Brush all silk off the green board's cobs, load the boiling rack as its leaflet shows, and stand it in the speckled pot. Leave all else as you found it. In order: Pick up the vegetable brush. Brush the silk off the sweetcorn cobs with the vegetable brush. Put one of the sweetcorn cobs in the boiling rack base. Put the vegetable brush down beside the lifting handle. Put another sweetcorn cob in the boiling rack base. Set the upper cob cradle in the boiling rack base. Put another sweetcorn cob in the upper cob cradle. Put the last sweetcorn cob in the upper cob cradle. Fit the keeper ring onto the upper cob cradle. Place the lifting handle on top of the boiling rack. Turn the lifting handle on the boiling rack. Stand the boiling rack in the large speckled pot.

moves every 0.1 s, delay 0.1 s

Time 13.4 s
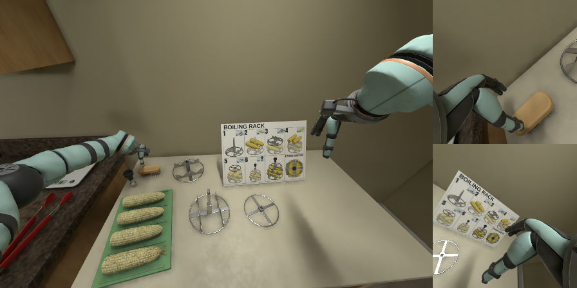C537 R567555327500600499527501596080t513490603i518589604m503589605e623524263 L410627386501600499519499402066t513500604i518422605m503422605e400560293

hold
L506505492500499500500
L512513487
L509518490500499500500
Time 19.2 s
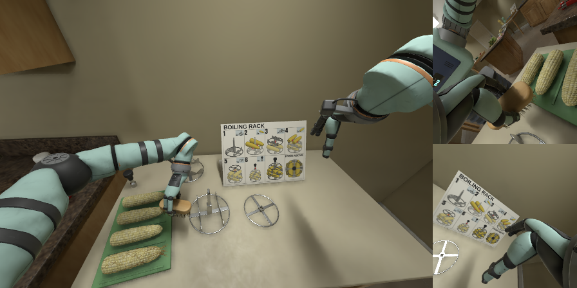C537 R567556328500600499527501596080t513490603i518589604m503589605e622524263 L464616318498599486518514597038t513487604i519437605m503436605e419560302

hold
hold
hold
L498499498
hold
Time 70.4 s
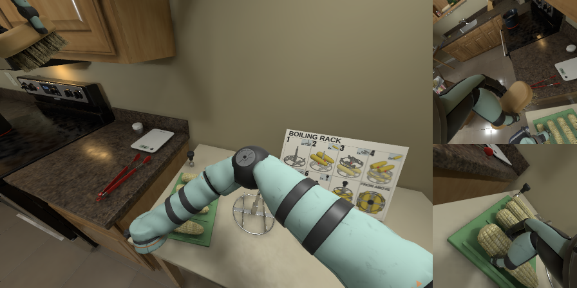C537 R462639315501600499519501598035t514513605i518561605m503562605e519556305 L426501321530593521594468509037t512487605i518438605m504437606e411485252

Rt500500499i500502500m500502500 Lt504470491m500510497
Rt500499500i500502500m500503500
Rt499493500i500508500m500508500
Rt499490500i500510500m500510500
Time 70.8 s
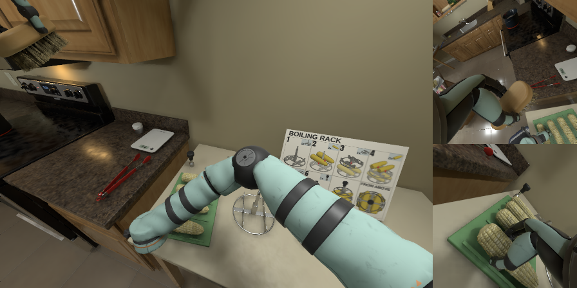C537 R462639315501600499519501598040t514512604i518564605m503565605e519556305 L426501321529593521594468509037t513487605i518438605m504437605e411485252

Rt498491500m500507500
Rt499497500i500504500
Rt499501500
Rt500503500
R506498498
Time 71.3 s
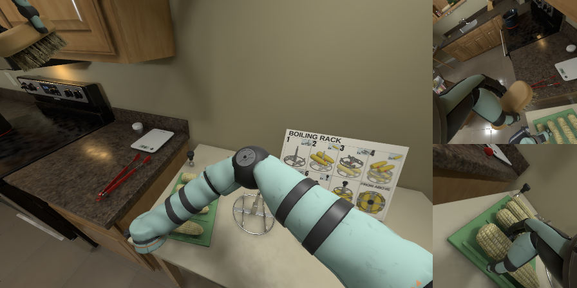C537 R462639315501600499519501598057t513503604i518573605m503573605e519556305 L426501321529593521594468509037t513487605i518438605m504437605e411485252

R513499496
R519499495500501500500
R522499494
R521498495500501500500
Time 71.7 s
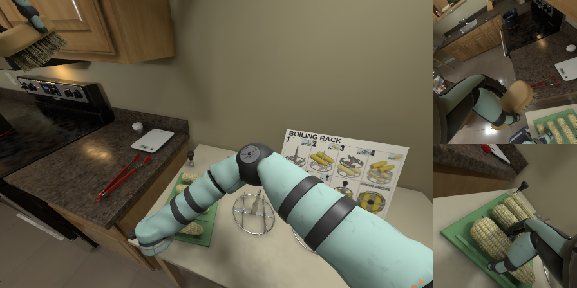C537 R467639314501600499519501598055t513505604i518573605m503573605e522555306 L426501321530593521594468509037t513487605i518438605m504437605e411485252

R518498495
R513499495500501499500 L501499499
hold
hold
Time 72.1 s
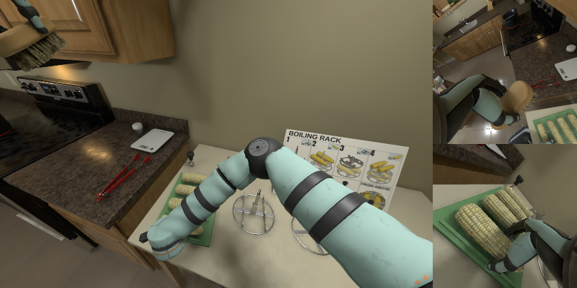C537 R474639312501600499521501598054t513505604i518573605m503573605e526553308 L426501321529593521594468509037t513487605i518438605m504437605e411485252

hold
hold
Rt500505500i500495500m500495500
hold
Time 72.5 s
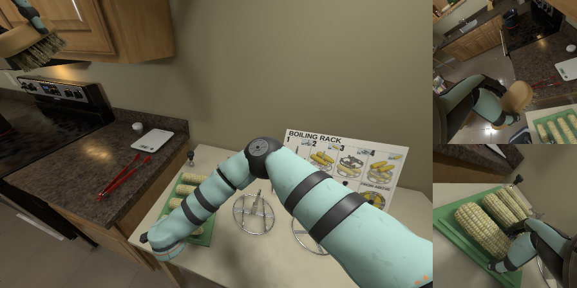C537 R474639312501600499521501598054t513505604i518573605m503573605e526553308 L426502321530593521594468509037t513487605i518438605m504437605e411485252

Rt500505500m500495500
Rt500505500i500495500m500495500
Rt500504500i500495500m500495500
Rt500504500i500495500m500495500
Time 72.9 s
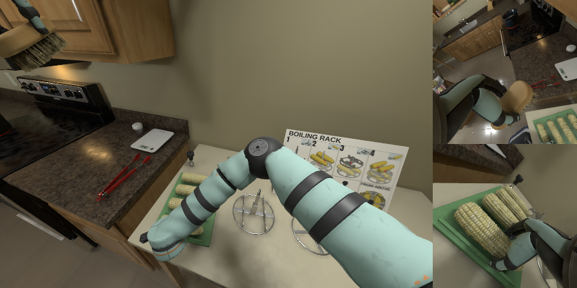C537 R474639312501600499521501598044t513511604i518568605m503567605e526553308 L426502321529593521594468509037t513487605i518438605m504437605e411485252

Rt500504500i500495500m500495500
Rt500504500i500499500m500495500
Rt500506499i500495499m500498499
Rt501523495i499485497m500493498
Rt503538486i499475492m500488496
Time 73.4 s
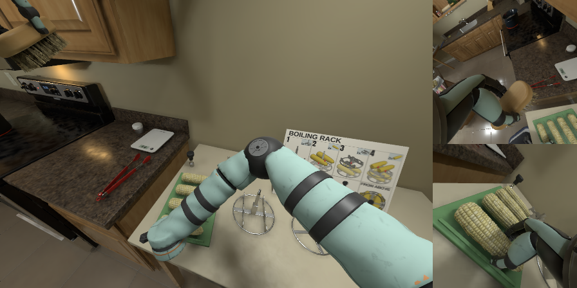C537 R474639312501600499521501598036t513514604i518563605m503562605e526553308 L426502321529593521594468509037t513487605i518438605m504437605e411485252

Rt504541482i499473490m501486495
R501490499t505541481i499471489m501484494
R502475499m501483494
R501461499500501502500e510476503
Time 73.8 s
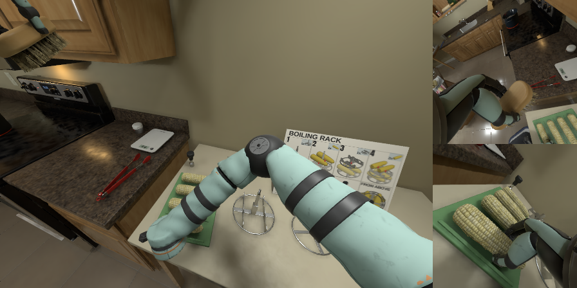C537 R474638311501600499521501598030t513518604i519561605m504561605e526552308 L426502321530593521594468509037t513487605i518438605m504437605e411485252

R499452499498502504500t507540481e516472504
R497447500493503508500e524474505
R494446501488506514500t512541481e534484508
R491447502484509519500
